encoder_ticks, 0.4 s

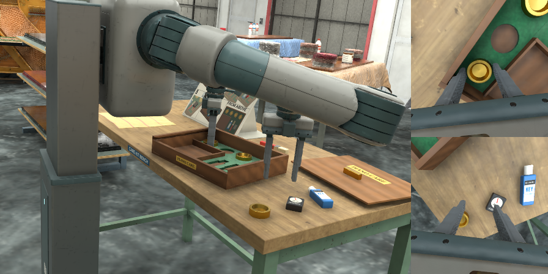R joints 72 53 -85 139 75 -92 24, 403 -229 88, 0 0 -100, 88 -47 0, 65. L joints 60 55 -78 130 69 -91 45, 436 258 32, -1 0 -100, -48 -88 0, 62. Torso joints 765. Base. Camera -323 -1192 526, 43 86 -28, 90 -43 9
2867,2653,1080,3632,2906,1005,2316,65,2729,2674,1159,3532,2830,1015,2561,62,765,0,0,2048

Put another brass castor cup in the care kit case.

2867,2653,1080,3632,2906,1005,2316,65,2750,2677,1173,3547,2861,995,2568,62,765,0,0,2048
